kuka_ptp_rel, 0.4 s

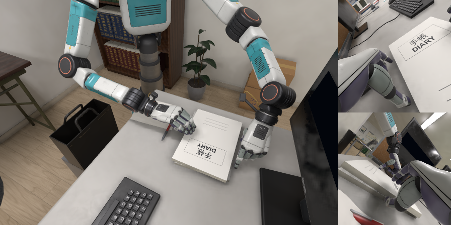R joints 25 31 -47 95 57 -9 -23, 549 5 742, 47 48 -74, 52 53 67, 45, tips 15 18 122, 21 77 123, 4 78 123, -13 78 120, -28 80 107. L joints 70 22 -73 39 98 -50 -39, 693 143 722, -12 -8 -99, -72 70 3, 66, tips 15 11 122, 15 -104 118, 7 -36 87, -9 -31 79, -18 -32 71. Torso joints 340. Camera 947 -186 1273, -67 21 -71, 31 95 -2

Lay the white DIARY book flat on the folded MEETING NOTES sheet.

R: PTP_REL {A1 1.97, A2 -2.05, A3 -1.03, A4 -2.72, A5 0.06, A6 0.06, A7 -0.19}
R: GRIP(45.2)
L: PTP_REL {A1 -0.75, A2 2.72, A3 -1.54, A4 7.64, A5 -2.61, A6 1.74, A7 6.15}
